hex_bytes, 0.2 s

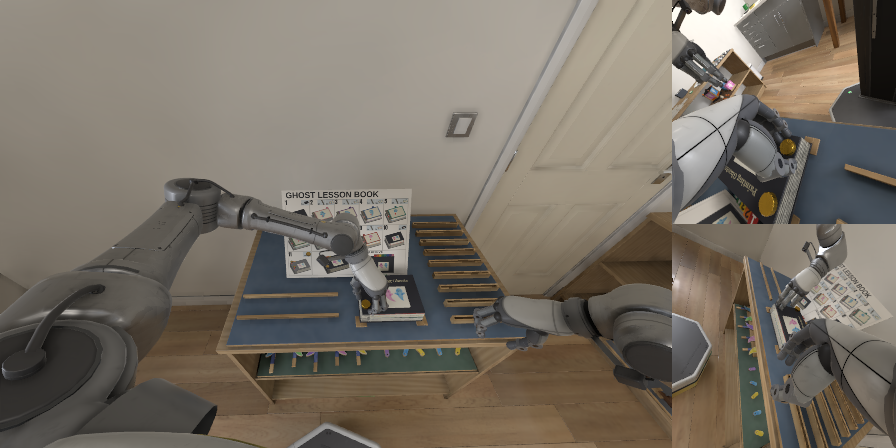R 361 525 206, 0 100 0, -82 0 57, 41, tips 14 22 134, 26 79 135, 7 79 135, -11 44 71. L 84 596 332, -2 100 1, -72 -2 69, 35, tips 14 -25 134, 25 -76 135, 7 -76 135, -11 -44 71. Base. Head 18 41. Camera 1463, 0 66 75, 100 0 0

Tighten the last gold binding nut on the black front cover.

8008008008008008009C18008008008008008008008008008008008008007F17FD7FD813312A95800800800800800800800800800800800800800800800800800
